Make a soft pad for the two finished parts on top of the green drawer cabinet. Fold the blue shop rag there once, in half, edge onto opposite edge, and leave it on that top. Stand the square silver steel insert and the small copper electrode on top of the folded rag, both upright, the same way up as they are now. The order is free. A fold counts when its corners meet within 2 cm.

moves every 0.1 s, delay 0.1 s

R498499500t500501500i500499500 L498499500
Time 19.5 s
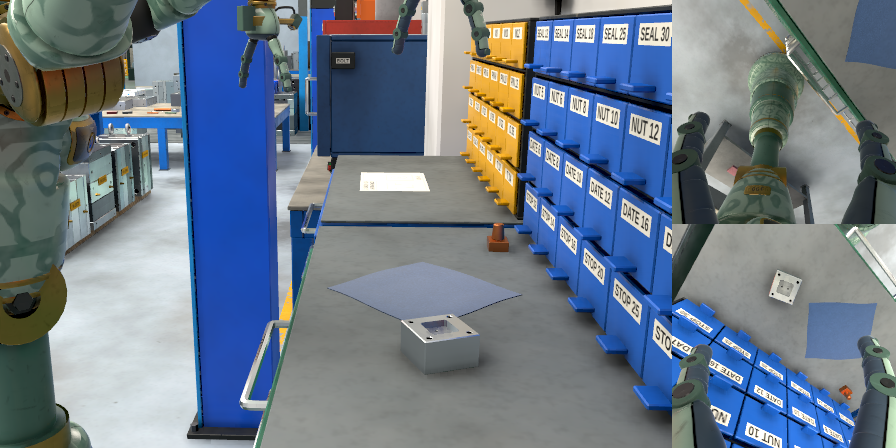C515 R523505420500600500433500574083t500451596i500549597e472469382 L476519501500600500567500426083t500550596i500451597e425495533

R498500506499496500500t500509500i500488500 L492499504501500499500
R498500515497489500500t500512500 L483499510e484493512
R498500526495481500500t500510500i500493500 L473499519502500498500e470485519
R498501536493474500500t500510501i500486501 L464499525504500497500e460481521
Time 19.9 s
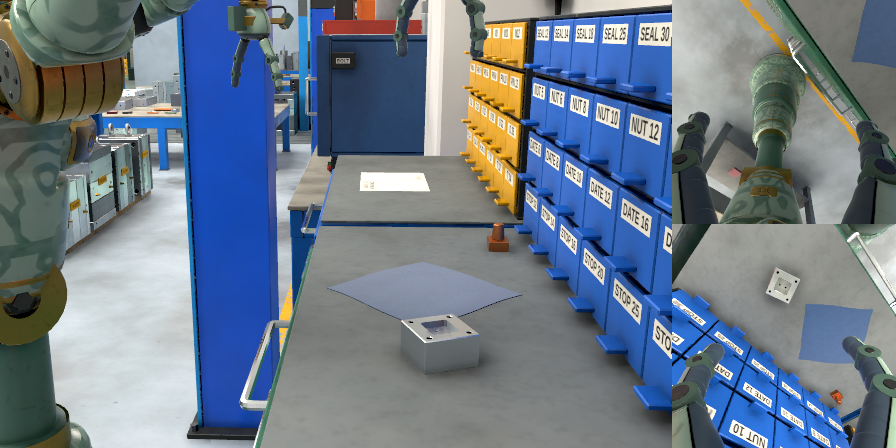C515 R523505426500600495422503562066t500461597i500538597e475467387 L470518505502600503567501426083t500550596i500451597e417491538

R498502542492469500500t500499500i500498500 L458500528505500497500e454486522
R498502544492467501500t500499499i500499499 L456500530505500497500e452496521
R499503544492466501500t500499499i500502499e517496540 L455499530504500496500
R499503545492466501500t500512500i500481498e520504538 L455499530504500496500
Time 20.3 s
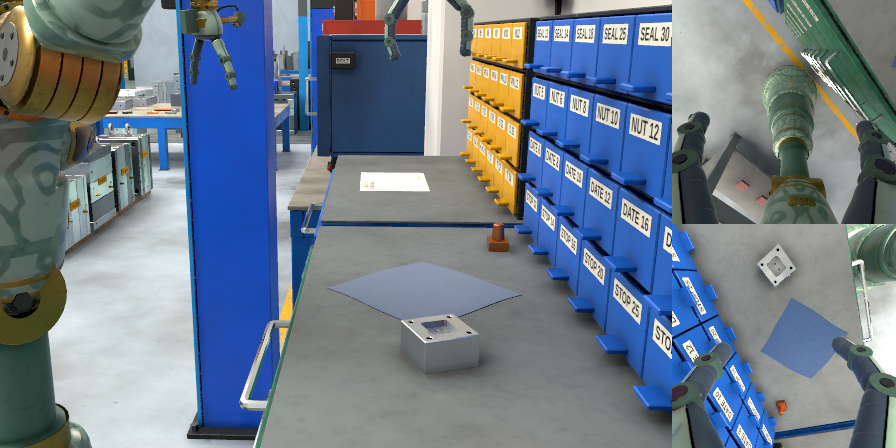C515 R523507445504599484402507516061t500463596i500535597e481463403 L451519518507599509567502426083t500550596i500451597e396489547

R499502545492466500500t500501500i500502500e518507538 L456499530505500497500
R499503544492466500500e515508540 L456500530505500497500
R498502543492467500500e513509540 L456499529505500497500
R498502540492470500500e509509539 L458499528505500497500
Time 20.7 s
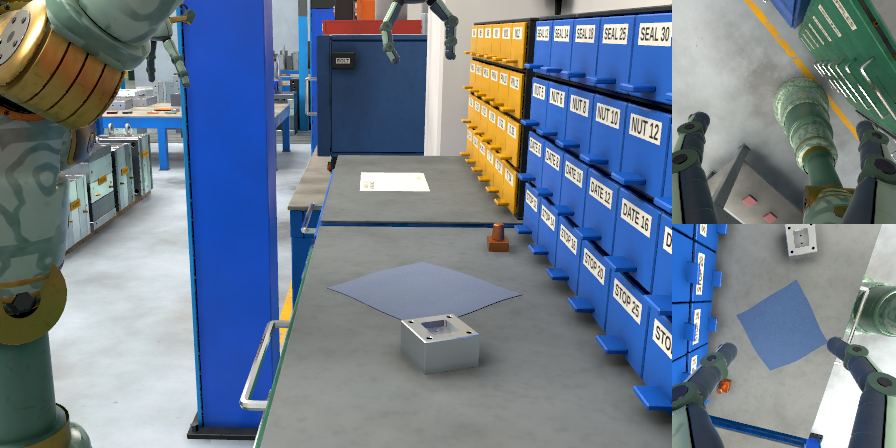C515 R523508465514596475407505465059t500464597i500534597e488467419 L432518532512598517567504426083t500550596i500451597e372493550

R499502533494475500500e507510533 L465500523504500497500
R500501524495480500500e508514524 L474500517503500498500
R500501513497488500500e508513514 L485499509
R500500504 L494499502
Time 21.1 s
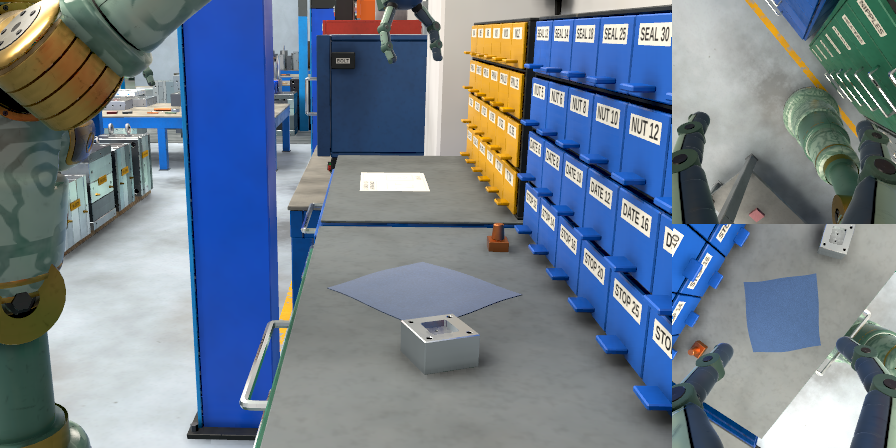C515 R523509477521594473421500438062t500464596i500536597e491472429 L421519541516597521567505426083t500550596i500451597e357498548

hold
hold
R499500498500500500500
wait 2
R499499497 L499498498
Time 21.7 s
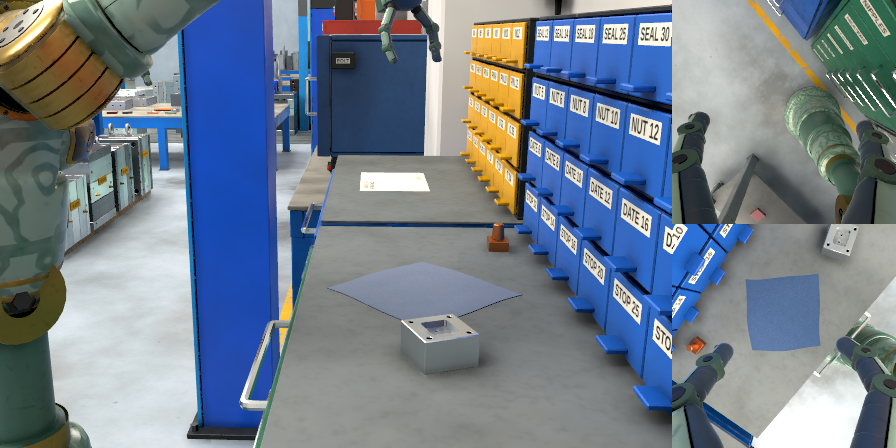C515 R524509477521594473422500438062t500464596i500536597e492472429 L420519541515597521568505426083t500550596i500451597e357498548

hold
hold
hold
R499500498 L500500499
R499503498e500503502 L500503499e503507502
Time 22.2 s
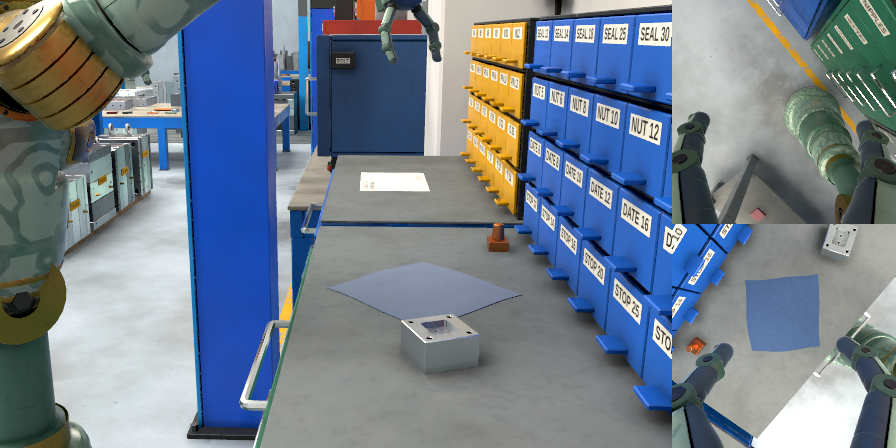C515 R523509477521594473422500438062t500464596i500536597e492472429 L420518540515597521568505426083t500550596i500451597e357498548

R499508499e499508502 L500508499e504515503
R499514499e500514503 L499514499e505522503
R499519499e500518502 L499519499e505526503
R499523499e501520502 L500523498e504528503
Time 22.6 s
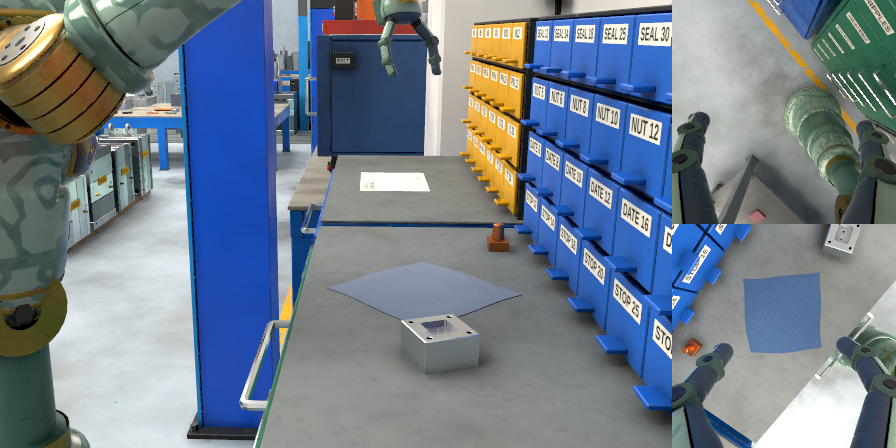C515 R524515477521594473422500438062t500464596i500536597e491477429 L420525541515597521568505427083t500550596i500451597e358507549

R499524499e501521502 L500524498e503527502
R499522498e501521502 L499521499e503526502
R499521498e501521502 L499520499e503526502
R499520499e501520502 L499521499e504525502
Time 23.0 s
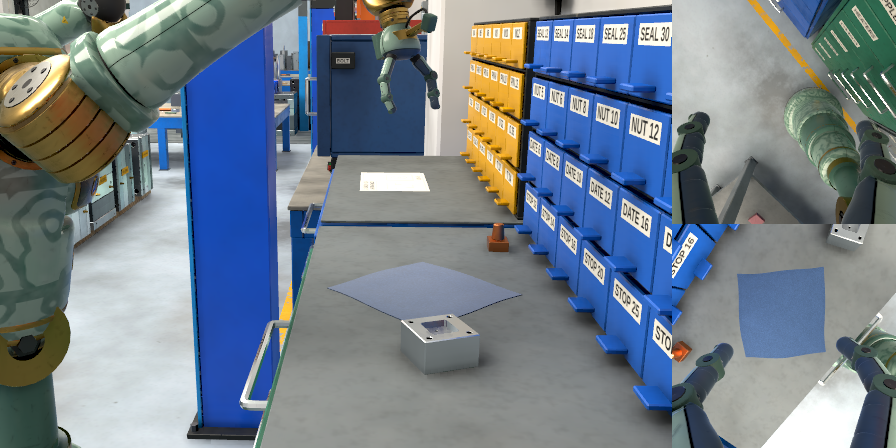C515 R523526477521594473422500438062t500464596i500536597e492486429 L421535540515597521568505426083t500550596i500451597e359518549

R500519499e500518503 L499519499e504523502
R500517498e500518502 L500517499e504522502
R499518498e500519502 L500518498e504523502
R499520499e500520502 L499520498e504524502
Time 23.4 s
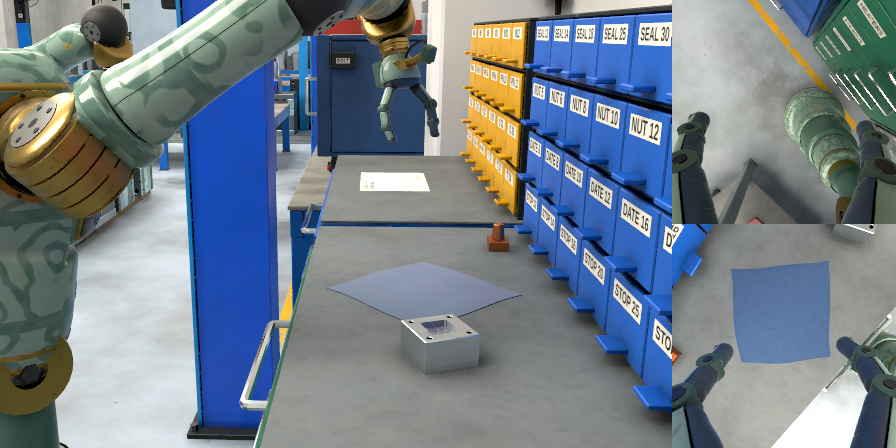C515 R524534477521594473422500438062t500464596i500536597e492494429 L421544540515597521568505426083t500550596i500451597e360528550

R499520499e501520503 L499520499e503525502
R499520499e501519502 L499519499e504524502
R499519499e501518502 L499519499e503523502
R499517499e500517502 L500517499e504521502
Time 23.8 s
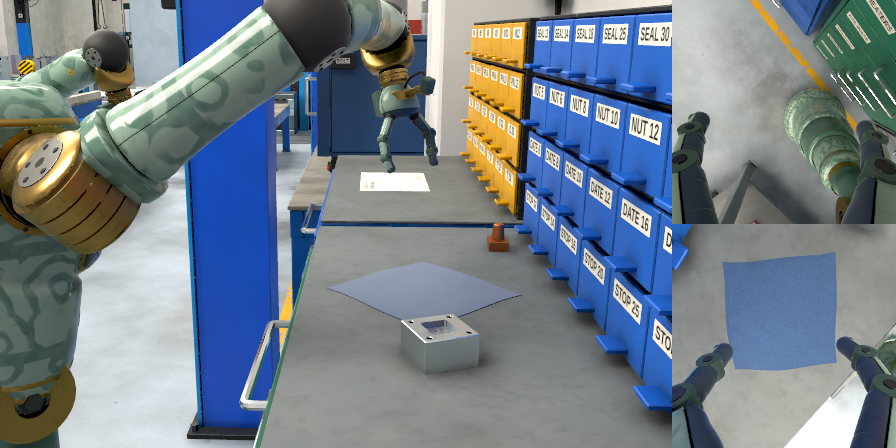C515 R524543477521594473422500438062t500464596i500536597e492502429 L421553540515597521568505426083t500550596i500451597e361539551

R499517498e500518502 L499517499e504521502
R499519498e500519502 L499519499e504524502
R499520499e500520502 L499520498e505526503
R499517499e500519502 L500517498e507525503
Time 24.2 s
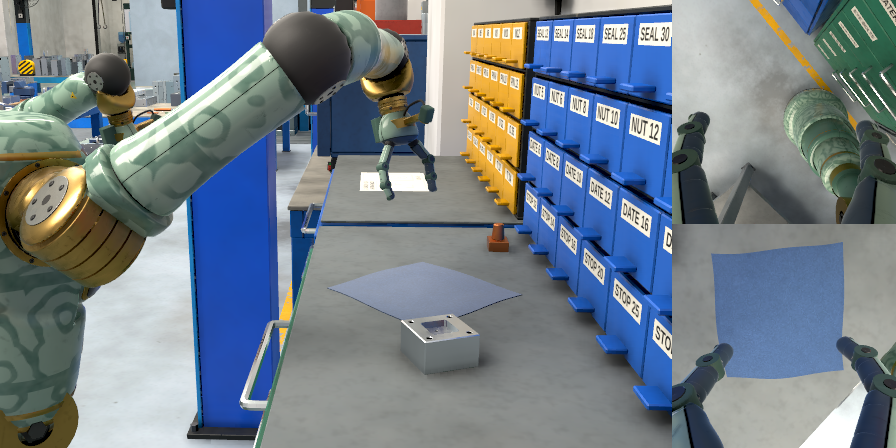C515 R523552477521594473422500438062t500464596i500536597e492510429 L420561540515597521568505426083t500550596i500451597e362549552

R499512498e500517502 L499512499e508522503
R499506498e500510502 L499506499e505513502
hold
hold
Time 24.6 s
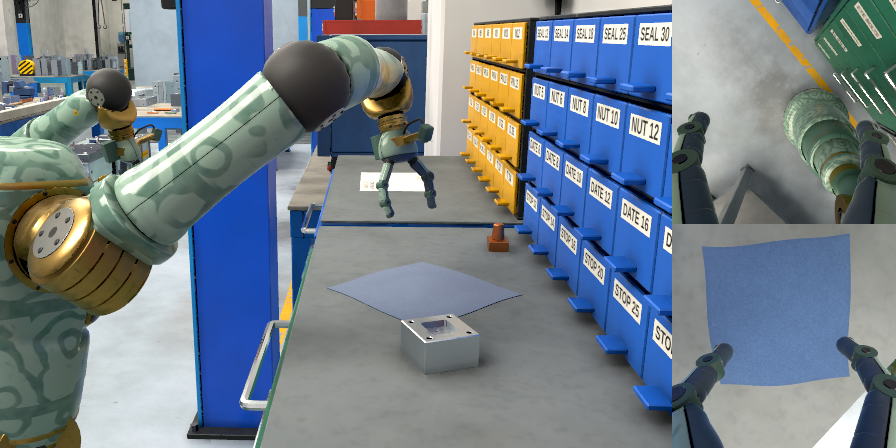C515 R523555477521594473422500438062t500464596i500536597e492514428 L421565540515597521568505427083t500550596i500451597e364555553

hold
hold
hold
R496508505502500501500
R492517511504500503500
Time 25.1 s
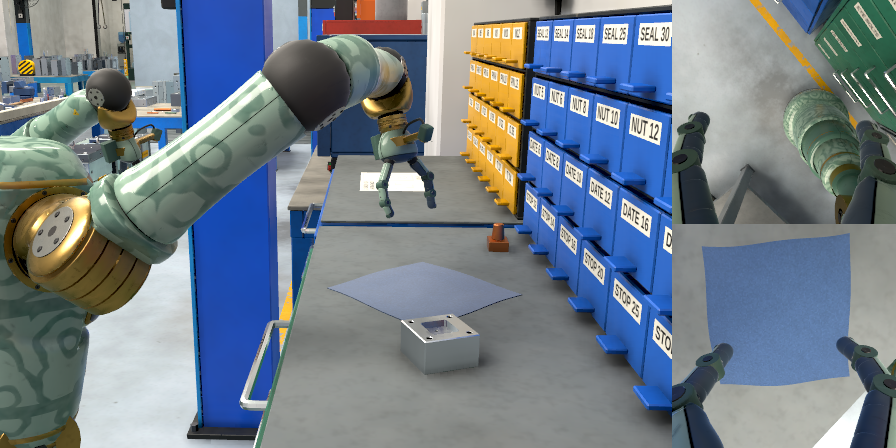C515 R523556477521594473422500438062t500464596i500536597e492515429 L421565540515597521568505426083t500550596i500451597e364555552

R488525517506500504500e508512510
R485532522507501505500e511518512
R485534522507501506500e511520513
R487531519506501505500e510519512
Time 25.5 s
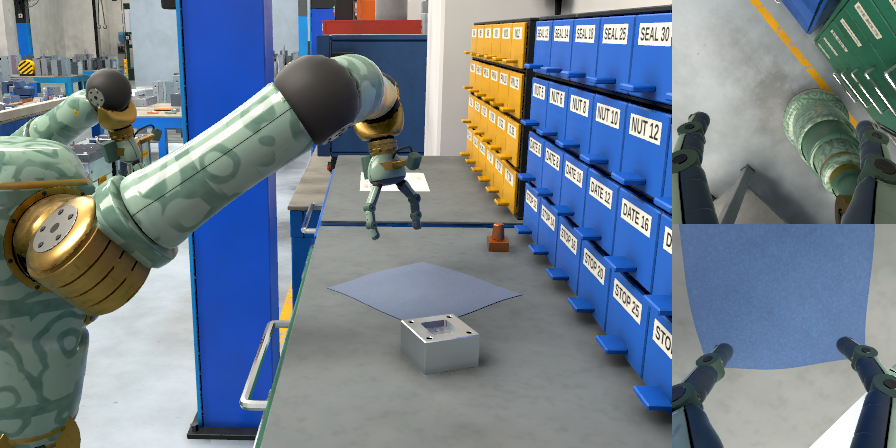C515 R518568486514597482421500439062t500464596i500536597e496521433 L421565540515597521568505427083t500550596i500451597e364555553

R492526511504500503500e507515509
R496520504e505511505
R498511500e503507503
Re501502502
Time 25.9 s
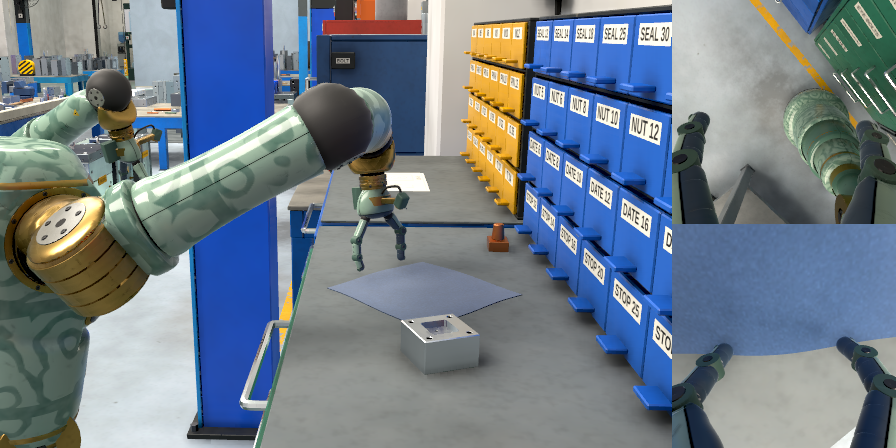C515 R515579490511598486421500439062t500464596i500536597e498526435 L421565540515597521568505427083t500550596i500451597e364555553

hold
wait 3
R500499499
hold
R500499499
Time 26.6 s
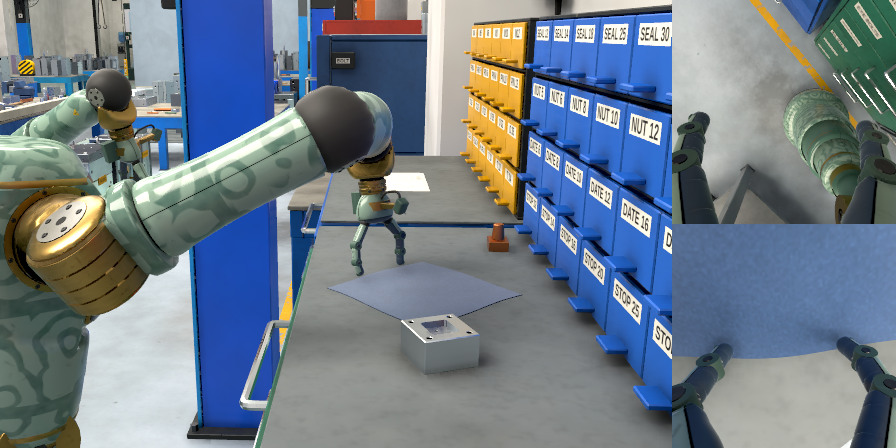C515 R515579490511598486421500439062t500464596i500536597e498526435 L421565540515597521568505427083t500550596i500451597e364555552

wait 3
R499500499
R499501499
R500502498
hold
hold
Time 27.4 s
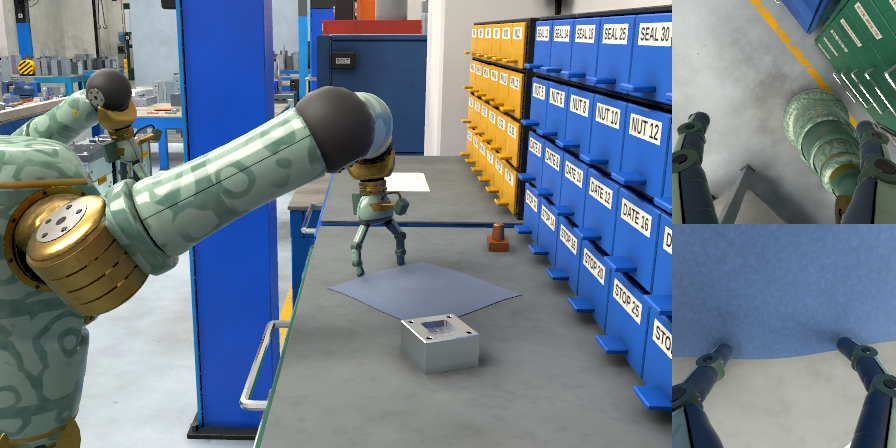C515 R515579490511598486421500439062t500464596i500536597e498526435 L421565540515597521568505426083t500550596i500451597e364555552

R499500499
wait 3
R499500498
R500501498
hold
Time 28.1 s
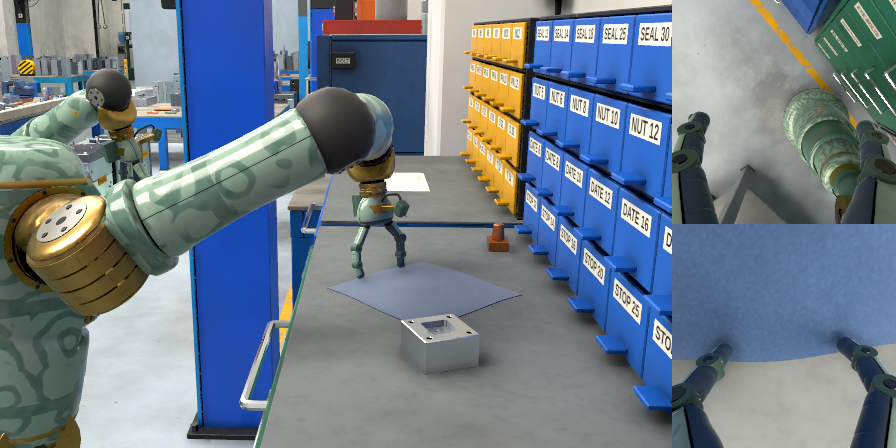C515 R515580490511598486421500439062t500464596i500536597e498526435 L421565540515597521568505427083t500550596i500451597e364555552

hold
R499500499
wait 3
R499500499
R499501499
R500502498
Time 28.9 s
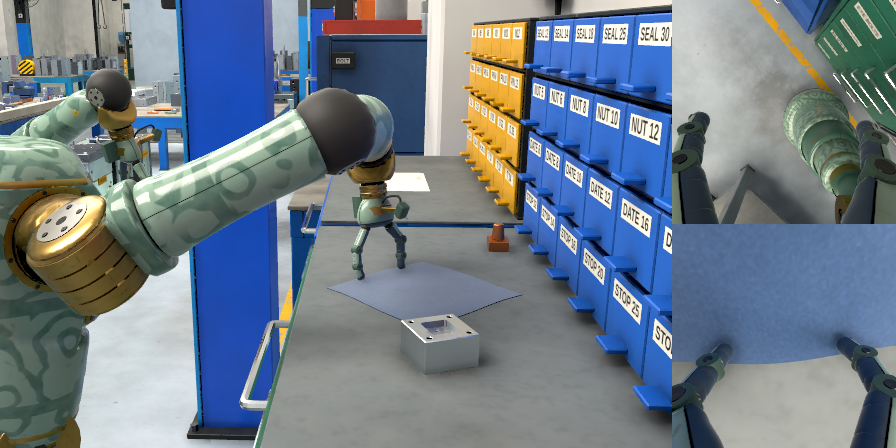C515 R515580490511598486421500439062t500464596i500537597e498526435 L421565540515597521568505427083t500550596i500451597e364555552

hold
hold
R500502499i500499500
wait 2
Rt500505500i500493500
R500502498t500511500i500487500
hold
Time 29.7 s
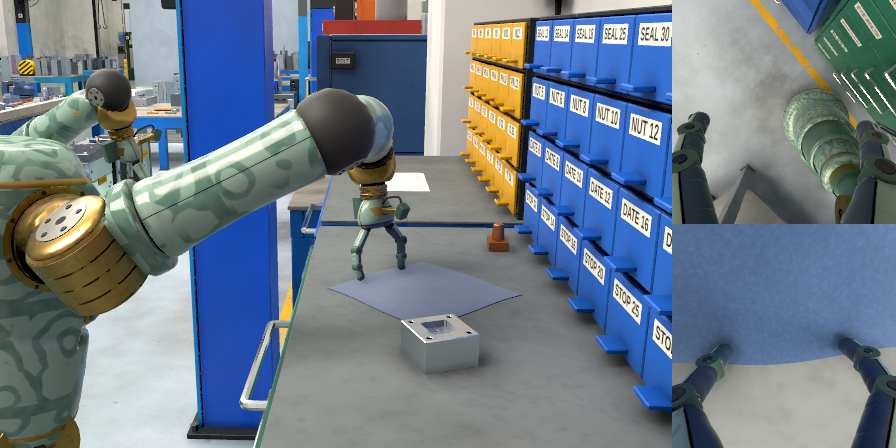C515 R515581490511598486421500439060t500465596i500536596e498526435 L420565540515597521568505427083t500550596i500451597e364555552

Rt500509500i500487500
Rt500506500i500487500
hold
Rt500505500i500495501
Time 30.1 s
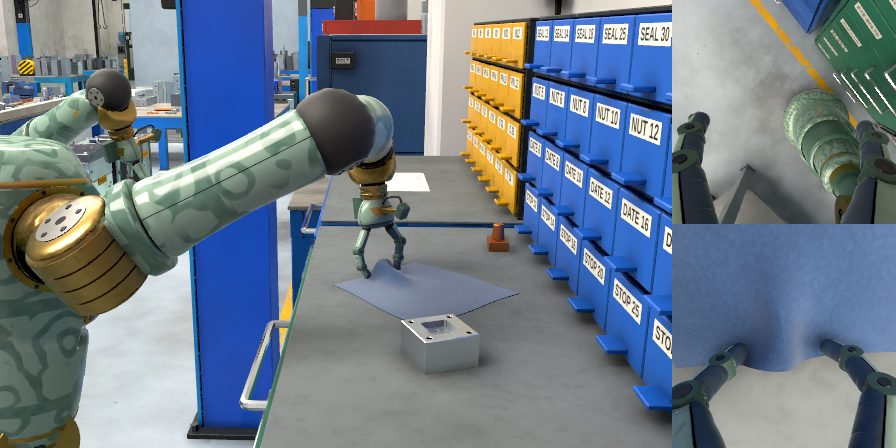C515 R515581490511598487421500439038t500474596i500523596e498526435 L420565540515597521568505426083t500550596i500451597e364555552

Ri500496501
Rt500505500i500497501
Rt500505500
Rt500505500
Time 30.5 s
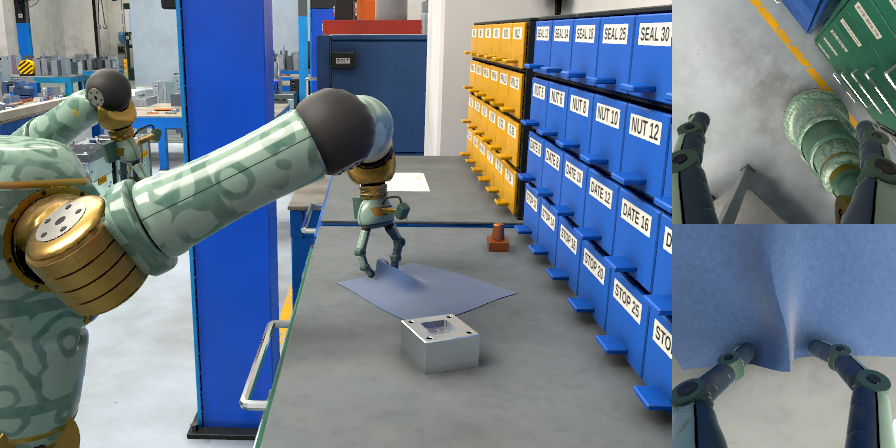C515 R515581490511598486421500439029t500478596i500518596e498526435 L420565540515597521568505426083t500550596i500451597e364555552

Rt500506499i500491498
Rt500518494i500475489
Rt500525487i500465477
Rt500518492i500476486
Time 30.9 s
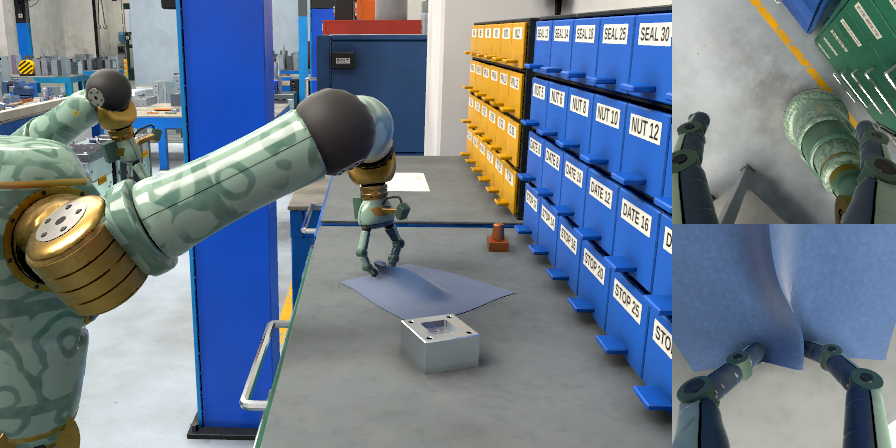C515 R516581490511598486421500439006t500489594i500506593e498526435 L421565540515597521568505426083t500550596i500451597e364555553

Rt500509497i500490496
Rt500504500i500497501
R499501499t500502501i500500503
R499502499t500500501i500502503
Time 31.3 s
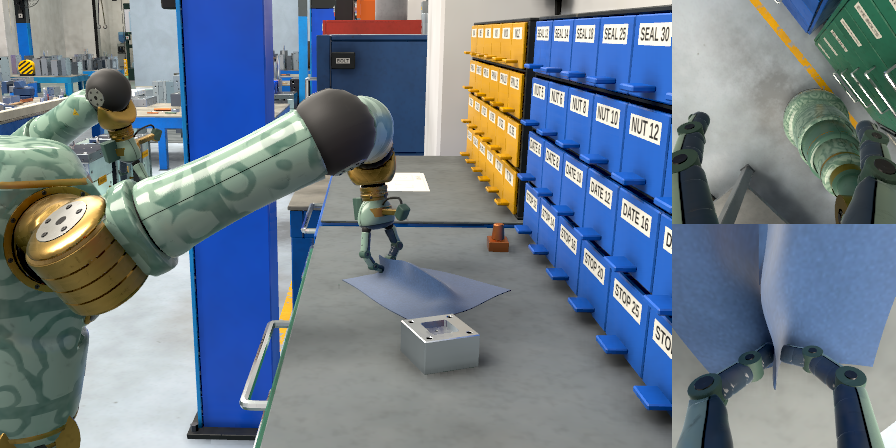C515 R515581490511598487421500439000t500491594i500502592e498526435 L420565540515597521568505426083t500550596i500451597e364555552

hold
Ri500501501
Rt500499501i500501501
Rt500498501i500502501
hold
Ri500503501
Rt500498502
R499495499t500497502i500503502
R499484500t500495502i500506502
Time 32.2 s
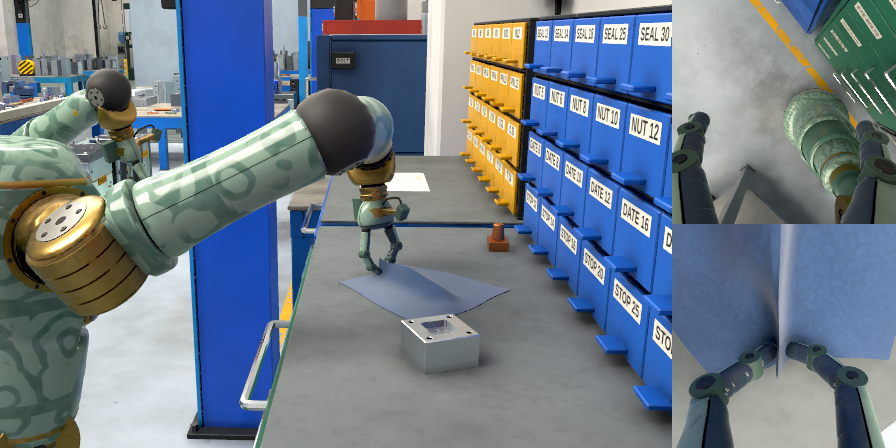C515 R515581490511598486421500439004t500491595i500506595e498526435 L421565540515597521568505426083t500550596i500451597e364555552

R498476500499495499500t500493501i500510502e498496502
R497482500495480498500t500492500i500511500e500501503
R498492500491468497500i500509500e502506506
R498497500489463496500e503508506
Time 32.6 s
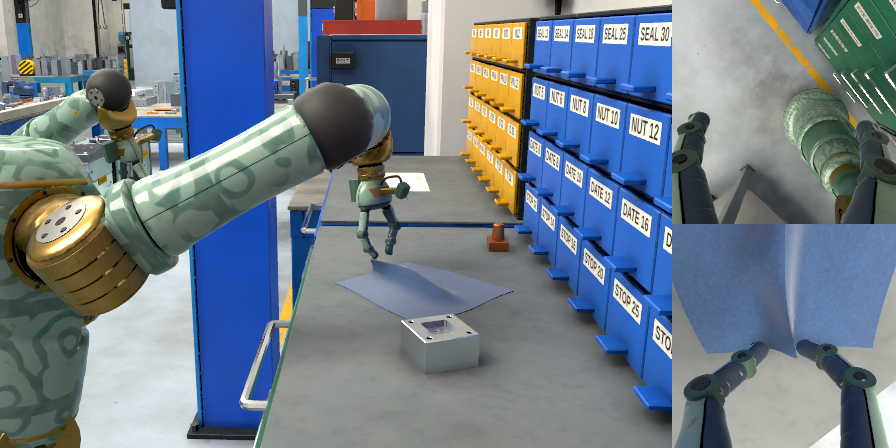C515 R515573491516597484435498424022t500483596i500516597e498526435 L420565540515597521568505426083t500550596i500451597e364555552

R498499500489463495500
R498499499489463495500e500501502
R498499499489462496500
R498500499490462496500
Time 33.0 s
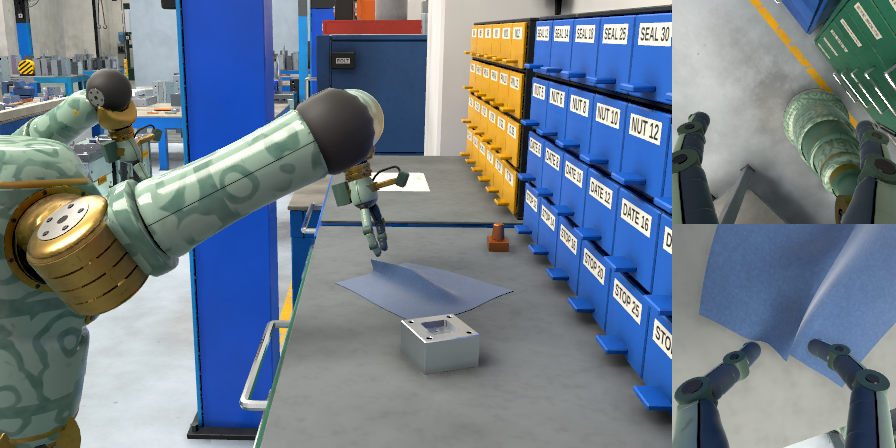C515 R515573491533593481486485402028t500481596i500519597e498526436 L420565540515597521568505426083t500550596i500451597e364555552

R498500499490463496500
R499500499489463496500e501501495
R499501499490466496500
R499505499493473497500
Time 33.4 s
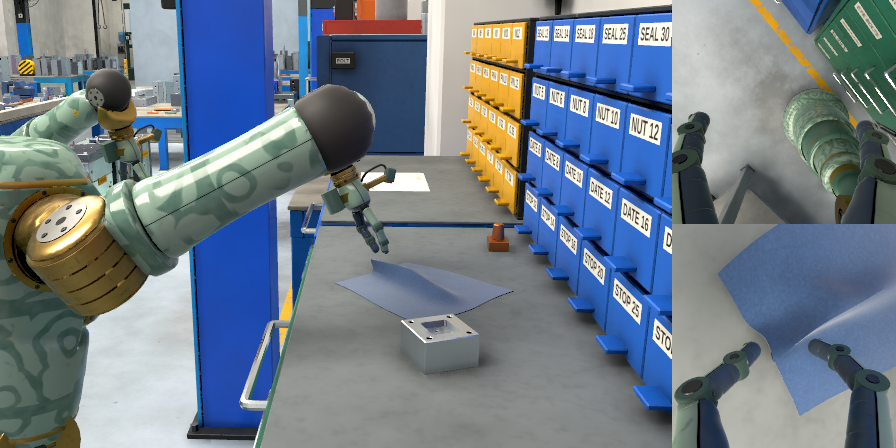C515 R514573491547588489538469413028t500481596i500519597e498526433 L420565540515597521568505427083t500550596i500451597e364555553

R499509498495481498500
R500513498497490499500
R500514498
R500508498
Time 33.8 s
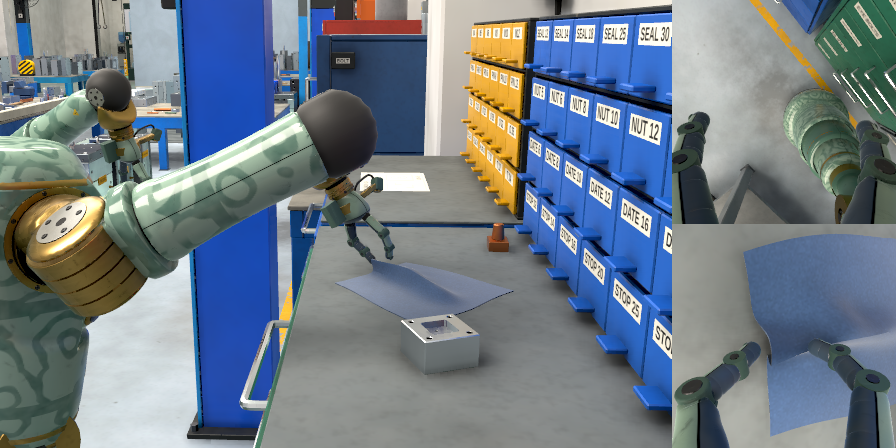C515 R515578491551586495557462427028t500481596i500519597e499527432 L421565540515597521568505427083t500550596i500451597e364555553

hold
hold
R501499495t500499501
R503498492
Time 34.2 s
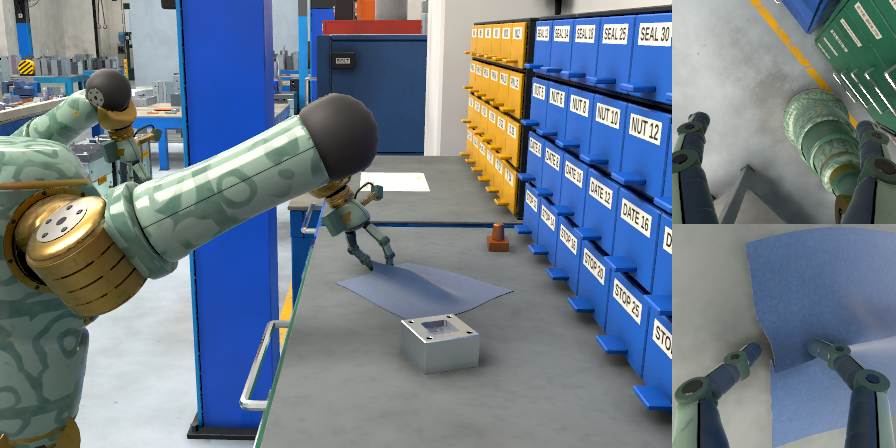C515 R515579491551586496557463427027t500481596i500519597e499527431 L420565540515597521568505426083t500550596i500451597e364555553

R505498491t500499501
R505499491t500499500e503505493
R505499492
R505499492t500500499
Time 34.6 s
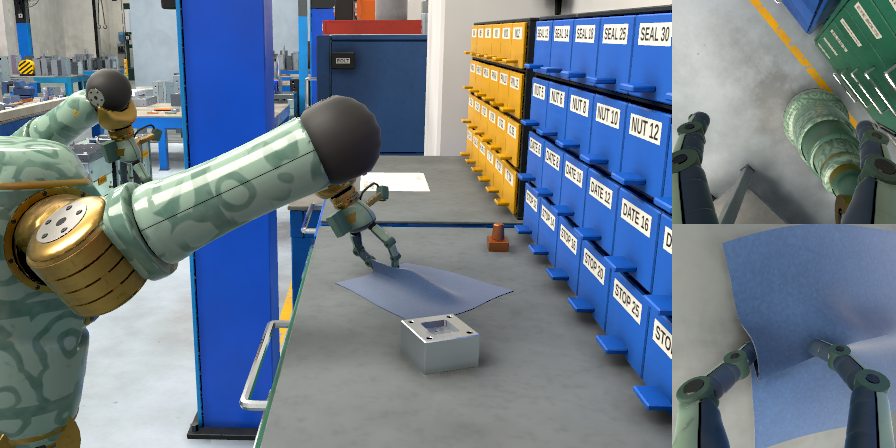C515 R517579488551586495557463427029t500480597i500519597e500528427 L421565540515597521568505426083t500550596i500451597e364555552

hold
hold
L499499499
hold
Rt500504500i500495500
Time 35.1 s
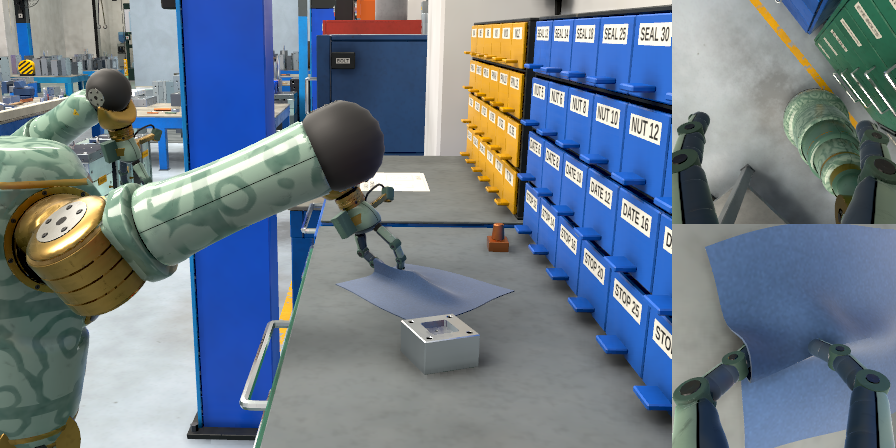C515 R518578486551586495557463427027t500481596i500519597e500529426 L420565540515597521568505426083t500550596i500451597e364555552

hold
Rt500504500
Rt500504500i500495500
Rt500504500i500495500
Rt500504500i500495500
Rt500504500i500495500
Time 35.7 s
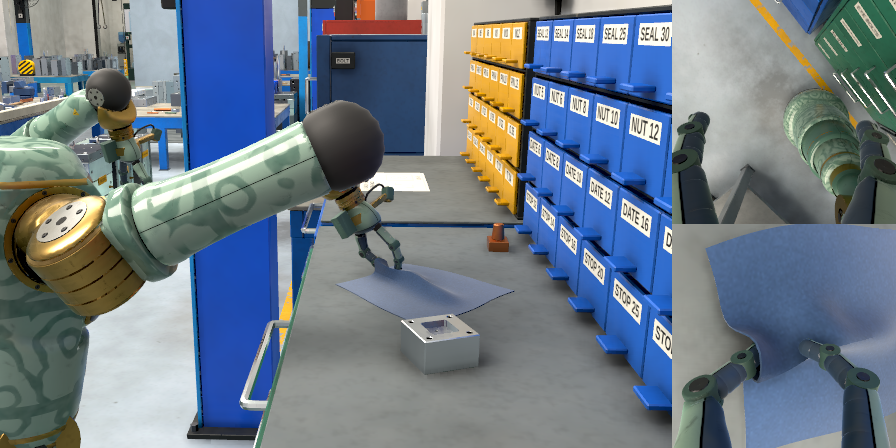C515 R518578486551586495557463427015t500487596i500512597e500529426 L420565540515597521568505427083t500550596i500451597e364555552

Rt500504500i500495500
Rt500504500i500495500
Rt500504500i500495500
R500499498t500504500i500495500
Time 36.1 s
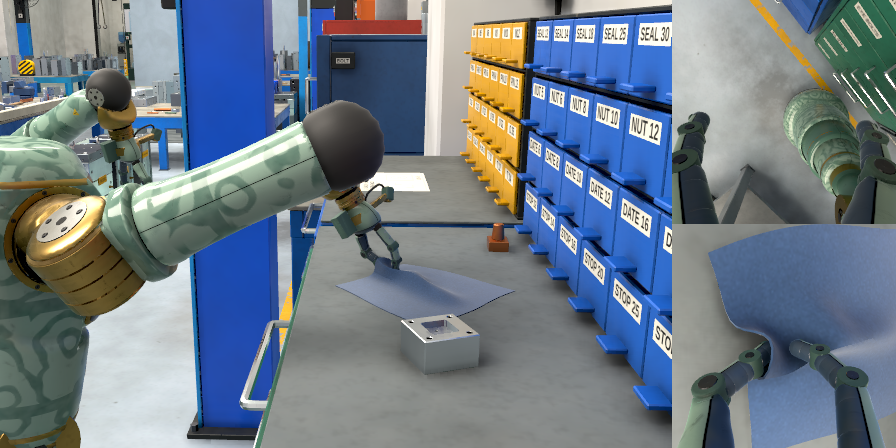C515 R518578486551586495557463427005t500491596i500507597e500529426 L420565540515597521568505427083t500550596i500451597e364555552

R502494496t500504500i500495500
R504489493t500504500i500494500
R507483489501500501500t500505500i500494499
R510480485502500502500t500506500i500493499
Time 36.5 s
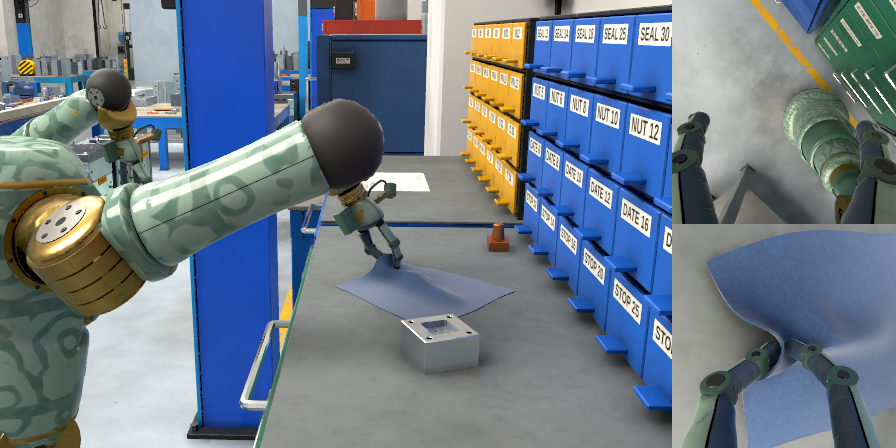C515 R519575485551586495557463427000t500493597i500504598e500527423 L420565540515597521568505426083t500550596i500451597e364555552

R514483480505500503500t500507499
R516488477507500505500t500508498
R514491479506500505500t500516491i500477486
R511493484505500504500t500527480i500464467
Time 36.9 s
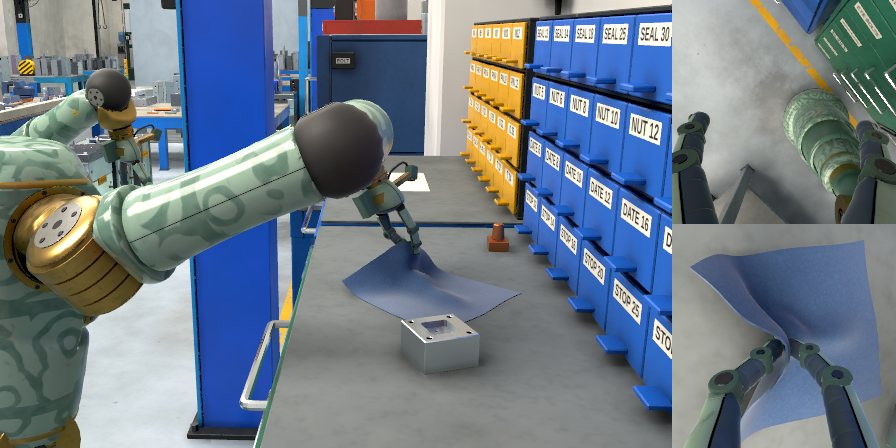C515 R526569476545589502559472424000t500495599i500505599e499529411 L420565540515597521568505427083t500550596i500451597e364555552

R506497491t500532469i500460449
Rt500531471i500462452
hold
Ri500463453
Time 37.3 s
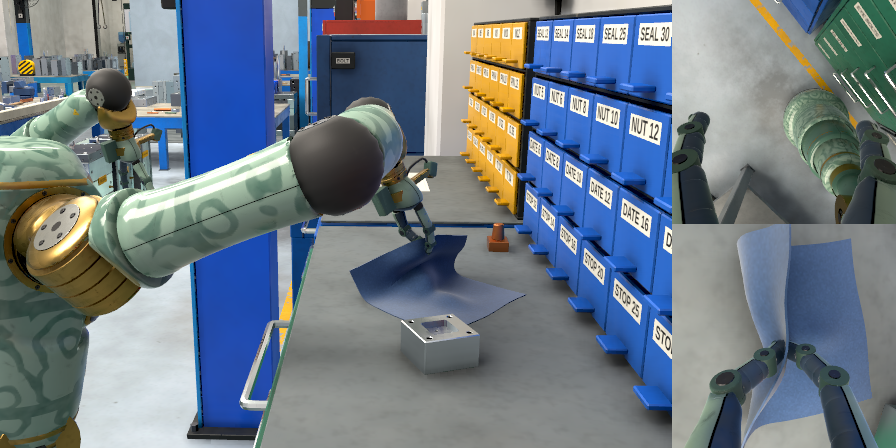C515 R528568473543590505559476423000t500497597i500501597e499530408 L421565540515597521568505427083t500550596i500451597e364555552

hold
Rt500530472
Ri500462452
hold
